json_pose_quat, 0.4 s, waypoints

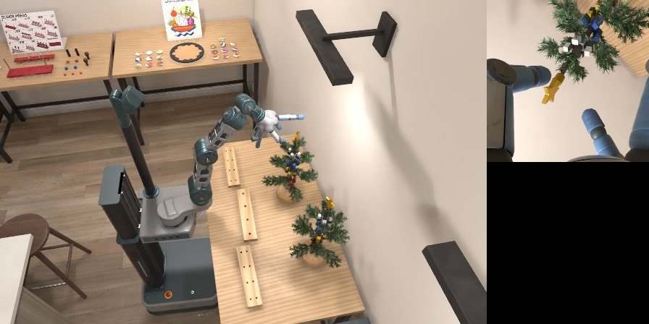R 618 106 519, 63 5 -78, -5 100 2, 59, tips 0 -39 157, 124 0 138, 0 39 157, -124 0 138. Base. Camera 340 -978 1665, 6 63 -77, 99 -11 -1
{"arm": {"position": [0.618, 0.106, 0.519], "rotation": [0.334, -0.021, 0.942, 0.018], "gripper": 0.059, "thumb": [0.000, -0.039, 0.157], "index": [0.124, 0.000, 0.138], "middle": [0.000, 0.039, 0.157], "ring": [-0.124, 0.000, 0.138]}, "base": [0.000, 0.000, 0.000]}

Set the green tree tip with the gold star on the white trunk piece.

{"done": true}
